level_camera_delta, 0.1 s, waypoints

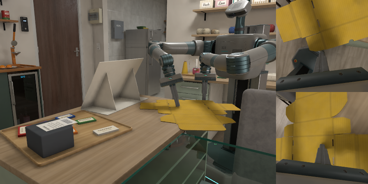R 225 326 1180, 24 93 -27, -93 30 20, 0. L 429 337 1357, -2 99 -10, -98 1 20, 0. Base. Camera 345, 0 21 98, 100 0 0

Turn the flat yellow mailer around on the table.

R500504500500500500500 L500504494500500501501 B500500500
